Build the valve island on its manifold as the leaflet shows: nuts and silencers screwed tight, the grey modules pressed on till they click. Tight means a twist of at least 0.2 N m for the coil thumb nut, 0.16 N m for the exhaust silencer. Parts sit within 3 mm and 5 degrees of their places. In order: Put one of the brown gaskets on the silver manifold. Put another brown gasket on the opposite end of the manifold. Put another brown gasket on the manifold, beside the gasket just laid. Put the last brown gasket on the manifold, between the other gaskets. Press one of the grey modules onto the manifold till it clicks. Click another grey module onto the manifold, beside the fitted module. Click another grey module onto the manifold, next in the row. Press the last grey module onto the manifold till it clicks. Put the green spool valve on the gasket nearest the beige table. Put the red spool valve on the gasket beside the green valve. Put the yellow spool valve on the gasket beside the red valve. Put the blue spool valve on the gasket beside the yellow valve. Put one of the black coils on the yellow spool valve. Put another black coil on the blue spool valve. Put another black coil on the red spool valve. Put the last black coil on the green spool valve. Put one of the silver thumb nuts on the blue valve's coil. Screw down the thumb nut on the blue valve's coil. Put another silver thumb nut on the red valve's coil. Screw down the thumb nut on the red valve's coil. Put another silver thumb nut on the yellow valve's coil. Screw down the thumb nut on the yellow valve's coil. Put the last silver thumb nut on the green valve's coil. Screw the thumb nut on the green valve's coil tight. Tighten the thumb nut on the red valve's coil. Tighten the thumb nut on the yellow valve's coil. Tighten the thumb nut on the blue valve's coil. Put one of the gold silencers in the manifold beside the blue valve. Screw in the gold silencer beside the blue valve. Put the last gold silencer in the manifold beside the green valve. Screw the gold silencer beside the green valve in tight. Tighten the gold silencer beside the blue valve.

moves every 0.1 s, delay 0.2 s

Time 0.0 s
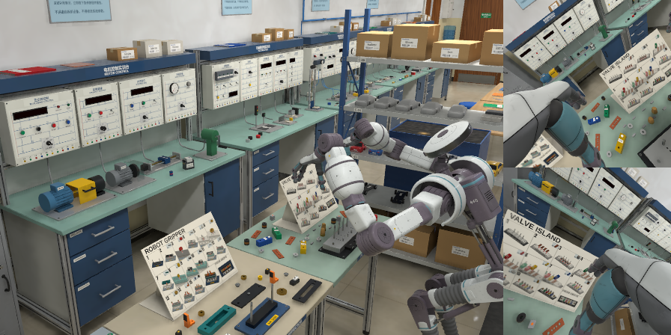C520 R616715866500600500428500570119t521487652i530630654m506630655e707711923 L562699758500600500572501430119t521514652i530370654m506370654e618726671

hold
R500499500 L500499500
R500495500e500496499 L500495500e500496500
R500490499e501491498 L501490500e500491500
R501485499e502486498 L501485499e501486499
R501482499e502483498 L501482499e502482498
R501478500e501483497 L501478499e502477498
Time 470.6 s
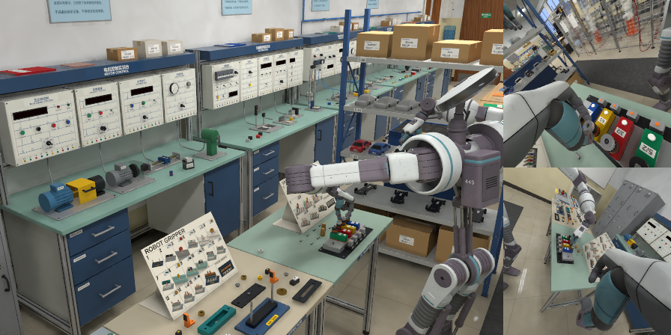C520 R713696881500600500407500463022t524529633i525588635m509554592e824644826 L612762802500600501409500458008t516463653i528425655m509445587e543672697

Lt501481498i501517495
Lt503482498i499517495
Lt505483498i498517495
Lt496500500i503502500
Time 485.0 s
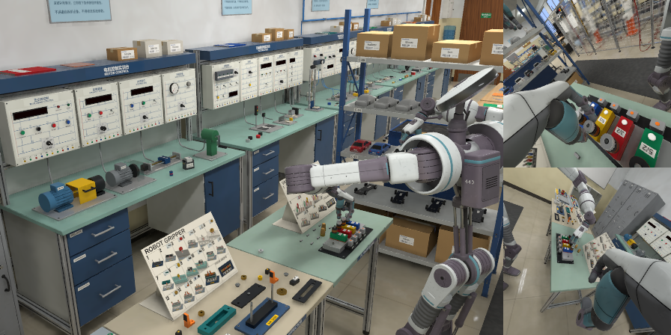C520 R713696881500600500407500463022t524529633i525588635m509554592e824644826 L612762802500600501409500458000t503458653i541429655m509445587e543672697

Lt516509500i486493500
Lt512503500i489498500
Lt507494499i495506499
Lt503486497i499514497
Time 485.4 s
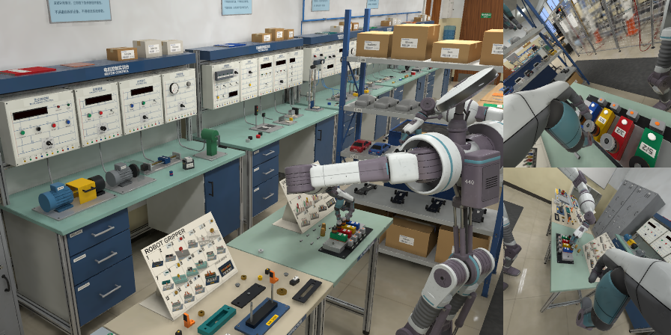C520 R713695881500600500407500463022t524529633i525588635m509554592e824644826 L612762802500600501409500458015t518467653i528420655m509445587e543672697

Lt502483496i501517496
Lt499484497i502516496
Lt498484497i503516496
Li504516495
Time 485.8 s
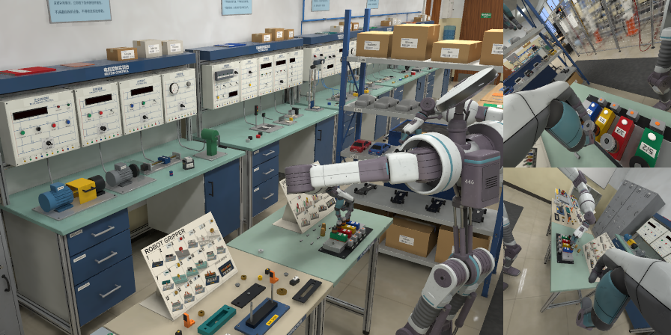C520 R713696881500600500407500463022t524529633i525588635m509554592e824644826 L612762802500600501409500458009t520464653i524424655m509445587e543672697

Lt498483496i505516495
Lt498482496i505517494
Lt499481497i504518495
Lt501481497i502518495
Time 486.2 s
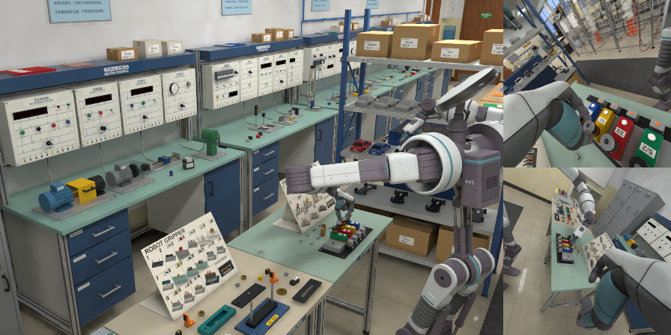C520 R713696881500600500407500463022t524529633i525588635m509554592e824644826 L612762802500600501409500458007t515463653i528425655m509445587e543672697

Lt503481497i500518495
hold
Lt497499500i503502499
Lt495502500i505499499
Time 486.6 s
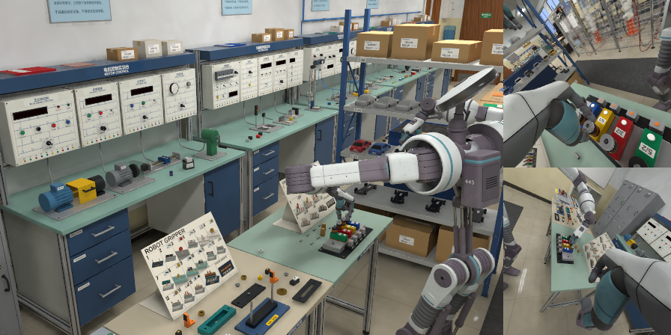C520 R713695881500600500407500463022t524529633i525588635m509554592e824644826 L612762801500600500409500458000t507456653i537430655m509445587e543672697

Lt496503500i503498499
Lt502506500i498495500
Lt510509500i491492500
Lt515509500i486491500
